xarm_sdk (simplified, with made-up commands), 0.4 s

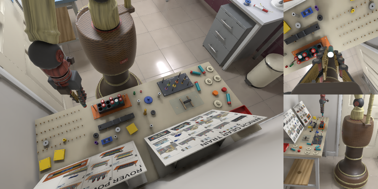R 419 -345 179, 0 -1 -100, -57 -82 0, 16. Base. Camera 812 -298 774, -38 29 -88, 57 82 2
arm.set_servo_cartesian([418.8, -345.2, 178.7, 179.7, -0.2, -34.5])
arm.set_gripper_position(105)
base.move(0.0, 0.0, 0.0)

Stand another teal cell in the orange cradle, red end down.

arm.set_servo_cartesian([447.1, -253.1, 162.7, 179.8, -0.1, -15.3])
arm.set_gripper_position(1)
